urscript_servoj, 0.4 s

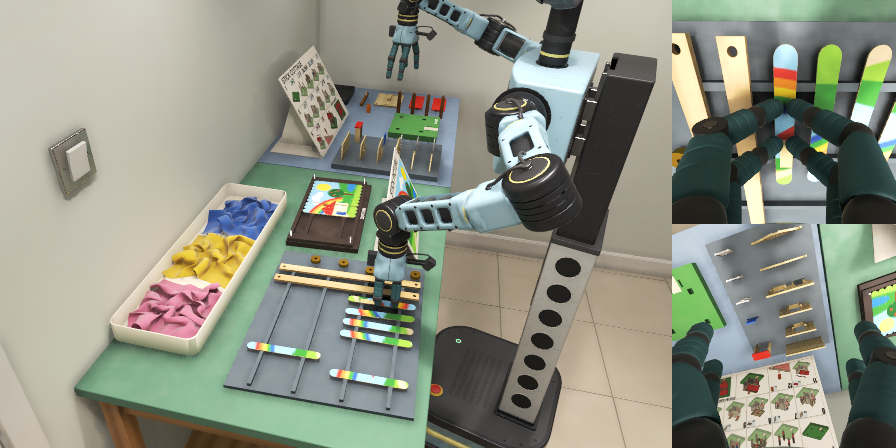R joints 90 48 -65 91 -89 115 133, 495 -252 321, 0 0 -100, 0 100 0, 112, tips 19 -66 131, 19 66 131, -19 66 131, -19 -66 131. L joints 75 117 -112 133 -112 60 129, 223 426 34, 0 0 -100, -30 95 0, 2, tips 19 9 129, 19 -8 129, -19 -8 129, -19 9 129. Torso joints 712. Base. Camera -69 1231 798, 39 -74 -56, -88 -48 2
servoj([1.5746, 0.8306, -1.1380, 1.5838, -1.5614, 2.0069, 2.3273]) # right
rq_move(0) # right
set_thumb([0.019, -0.066, 0.131]) # right
set_index([0.019, 0.066, 0.131]) # right
set_middle([-0.019, 0.066, 0.131]) # right
set_ring([-0.019, -0.066, 0.131]) # right
servoj([1.3146, 2.0395, -1.9606, 2.3300, -1.9462, 1.0499, 2.2486]) # left
rq_move(251) # left
set_thumb([0.019, 0.009, 0.129]) # left
set_index([0.019, -0.008, 0.129]) # left
set_middle([-0.019, -0.008, 0.129]) # left
set_ring([-0.019, 0.009, 0.129]) # left
set_torso([0.712])
set_base([0.000, 0.000, 0.0000])

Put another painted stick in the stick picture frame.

servoj([1.3321, 2.0105, -1.8883, 2.3400, -1.8901, 1.1207, 2.2062]) # left
rq_move(255) # left
set_thumb([0.019, 0.002, 0.126]) # left
set_index([0.019, 0.004, 0.124]) # left
set_middle([-0.019, 0.004, 0.123]) # left
set_ring([-0.019, -0.004, 0.124]) # left
